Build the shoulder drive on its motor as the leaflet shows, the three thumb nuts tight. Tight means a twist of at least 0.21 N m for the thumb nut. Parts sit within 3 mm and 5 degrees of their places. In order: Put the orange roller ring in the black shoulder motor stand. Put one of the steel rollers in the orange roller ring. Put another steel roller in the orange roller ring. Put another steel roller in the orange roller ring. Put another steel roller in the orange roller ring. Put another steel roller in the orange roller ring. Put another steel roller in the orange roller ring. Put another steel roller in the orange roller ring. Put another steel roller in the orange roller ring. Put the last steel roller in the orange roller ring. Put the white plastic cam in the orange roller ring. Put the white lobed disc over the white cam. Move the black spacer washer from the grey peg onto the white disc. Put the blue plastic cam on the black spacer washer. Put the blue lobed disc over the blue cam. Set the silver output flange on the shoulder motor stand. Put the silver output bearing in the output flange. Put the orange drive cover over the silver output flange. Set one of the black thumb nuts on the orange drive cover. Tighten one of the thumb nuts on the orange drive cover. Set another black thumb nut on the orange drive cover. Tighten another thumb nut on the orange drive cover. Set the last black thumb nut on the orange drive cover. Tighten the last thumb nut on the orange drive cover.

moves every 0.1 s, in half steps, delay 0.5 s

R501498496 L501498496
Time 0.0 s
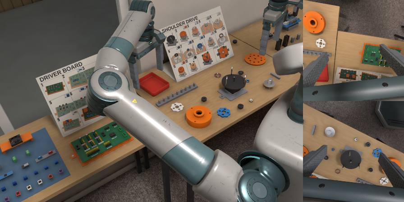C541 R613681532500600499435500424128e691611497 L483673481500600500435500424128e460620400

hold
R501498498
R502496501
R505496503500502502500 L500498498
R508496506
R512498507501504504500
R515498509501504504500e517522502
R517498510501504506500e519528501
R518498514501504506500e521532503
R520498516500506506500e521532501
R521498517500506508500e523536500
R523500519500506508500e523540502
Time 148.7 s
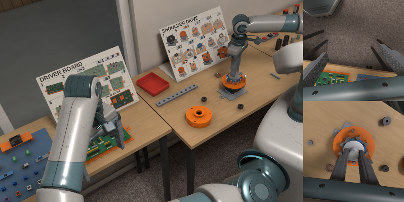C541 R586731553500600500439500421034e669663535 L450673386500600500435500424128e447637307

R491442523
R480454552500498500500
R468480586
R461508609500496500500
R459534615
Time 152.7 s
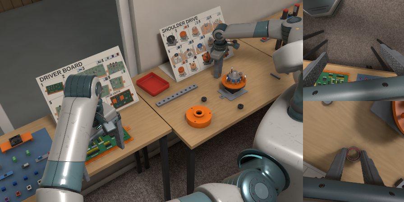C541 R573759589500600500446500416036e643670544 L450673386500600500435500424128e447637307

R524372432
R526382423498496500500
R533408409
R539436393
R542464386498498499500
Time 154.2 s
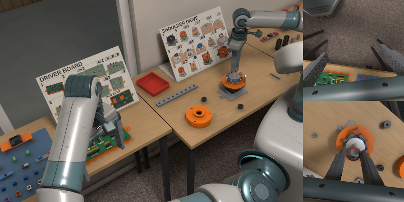C541 R586725553500600500449500414036e669662535 L450673386500600500435500424128e447637307

R501502496
R501504496
R501508498
R501510498
R501514498
R500514498
R500514498
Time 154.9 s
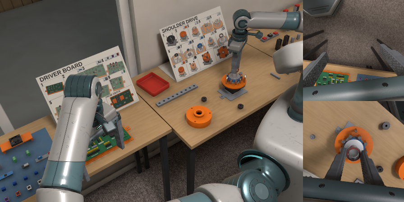C541 R586725553500600500449500414036e669662535 L450673386500600500435500424128e447637307

R500512498
R501512498
R501512498
R502512500
R502514500
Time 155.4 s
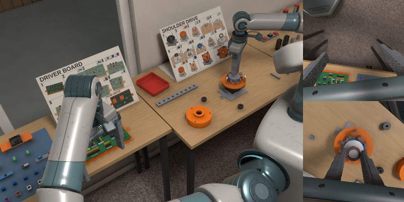C541 R586728553500600500449500414036e669663535 L450673386500600500435500424128e447637307

R500514500
R500514498
R500512498
hold
hold
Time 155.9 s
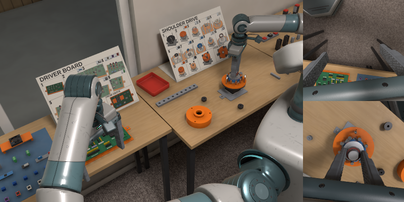C541 R586731553500600500449500414036e669664535 L450673386500600500435500424128e447637307

hold
R501500498500500500510
R501500498500500500509
hold
hold
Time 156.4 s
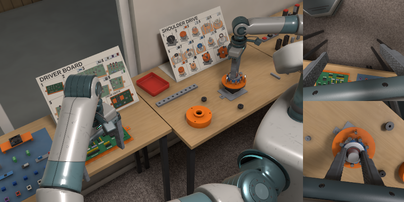C541 R586733553500600500449500414036e669664535 L450673386500600500435500424128e447637307

R502496500
R502480500
R499460496
R486444485
R467440467e472480513
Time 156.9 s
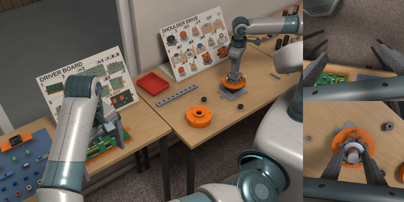C541 R586733553500600500449500414045e669664535 L450673386500600500435500424128e447637307

R440454441500496500500e446476524
R413474417500494500500
R397500402500494500500
R391522393500494500519
R390542391500492500500
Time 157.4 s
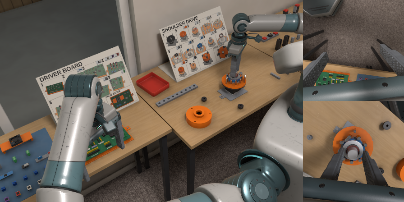C541 R584727551500600500449500414045e668663535 L450673386500600500435500424128e447637307

R393556393500490500500e366506534
R393564395e361512529
R394568397499492502500e359518521
R399566402499492502500e359522513
R407562408e368526506
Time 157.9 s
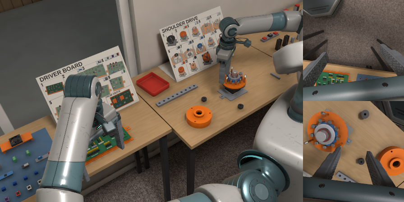C541 R565727534500600501453501412064e649660542 L450673386500600500435500424128e447637307

R424550426e389522501
R445536444499498502500
R467520467
R485510483
hold
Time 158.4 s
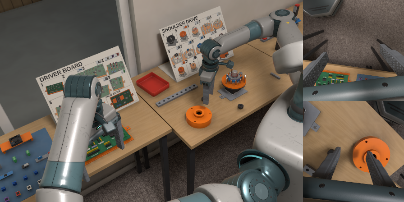C541 R544740514501600501457501409064e622663547 L450673386500600500435500424128e447637307

hold
hold
hold
hold
hold
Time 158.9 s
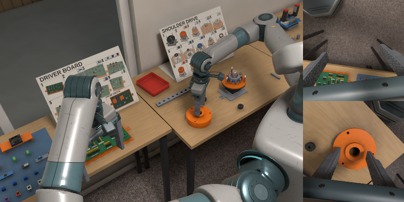C541 R537745507500600500458500409064e611665546 L450673385500600500435500424128e447637307

R504498501
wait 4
R500514498500492500500
R497528497500484500500
R497536495
R499532496
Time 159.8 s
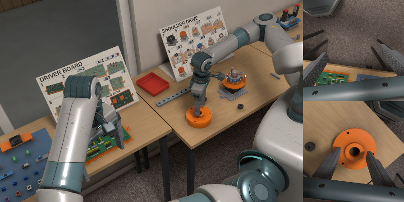C541 R537745507500600500458500409064e612665546 L450673385500600500435500424128e447637307

R501520498
hold
hold
hold
R502500500500500500460
R502500500500500500460
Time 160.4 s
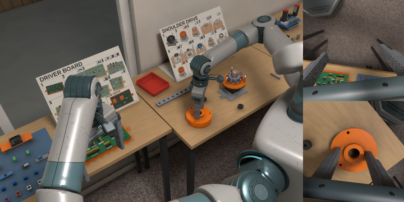C541 R536750507500600500465500406064e610668546 L450673386500600500435500424128e447637307

R502498500500500500460
R502498500500500500490
R502498500500500500490
R502498500500500500490
hold
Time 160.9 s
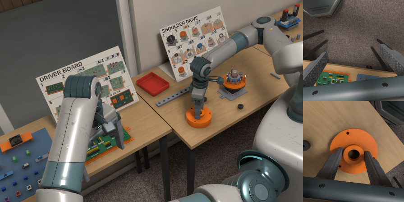C541 R536751507500600500465500406049e610668546 L450673385500600500435500424128e447637307

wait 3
R502478500
R507456504
R526426522500506500500
R550406543500514500500
R574396566500522500500
R590394580500528500500e620454495
R598398587500534500500e629458488
R601400590500538500500e629464482
R603408592500540500500e626476477
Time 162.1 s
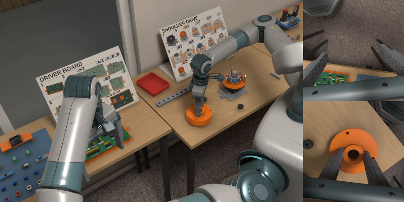C541 R538744509500600500464500407049e615664547 L450673385500600500435500424128e447637307

R606416595500540498500e617484473
R612438602501538498500
R617460605501536498500
R615482603502532500500
R604494595502526500500
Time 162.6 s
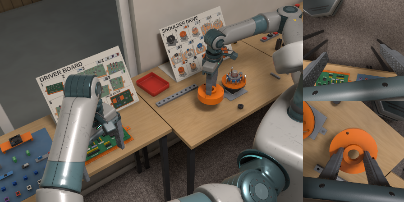C541 R555724524499600500445499416049e641657544 L450673386500600500435500424128e447637307

R582506572502518500500
R556512550502512500500
R532512527
hold
hold
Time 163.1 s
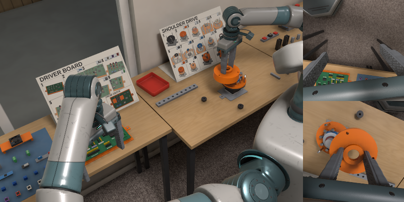C541 R577714544499600500427499432049e663658537 L450673386500600500435500424128e447637307

hold
hold
hold
hold
R500496498
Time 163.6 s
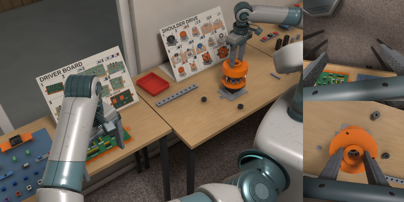C541 R586716553500600500422500437049e669660535 L450673386500600500435500424128e447637307

R499496496
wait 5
R500500498
R500504498
R501508498
R502510500
R502512500
R501512498
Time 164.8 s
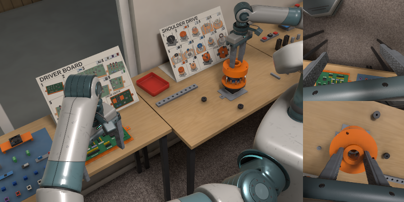C541 R586716553500600501422500437049e668660535 L450673386500600500435500424128e447637307

R501512498
R501512498
R501514498
R500514498
R500514498
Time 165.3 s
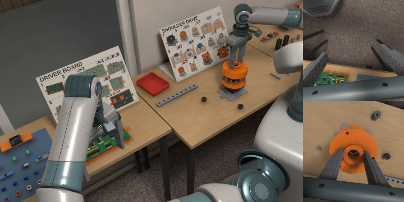C541 R586719553500600500422500437049e669661535 L450673386500600500435500424128e447637307

R500512498
R500512498
R501512498500500500500
R501514498
R501496498
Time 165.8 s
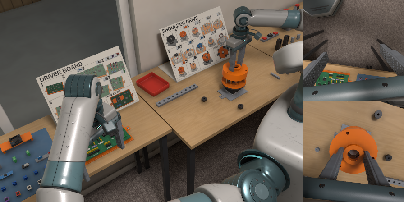C541 R586722553500600501422500437049e669661535 L450673386500600500435500424128e447637307

hold
R500490500
hold
hold
hold
